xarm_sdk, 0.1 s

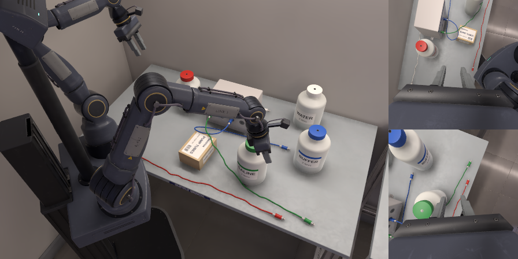R 584 -260 273, 26 -15 -95, -43 -90 2, 36. L 314 305 455, 26 -25 -93, -68 -73 0, 36. Base. Camera 143 -836 1176, 21 65 -73, 92 -38 -7
right.set_servo_cartesian([584.5, -259.9, 272.9, 178.7, -17.6, -25.3])
right.set_gripper_position(276)
left.set_servo_cartesian([314.1, 305.5, 454.9, 179.9, -21.3, -43.1])
left.set_gripper_position(276)
base.move(0.0, 0.0, 0.0)

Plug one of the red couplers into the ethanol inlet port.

right.set_servo_cartesian([588.5, -311.2, 263.2, 178.8, -18.4, -32.8])
left.set_servo_cartesian([314.3, 305.5, 454.8, 179.8, -21.3, -43.1])
base.move(0.0, 0.1, 0.0)
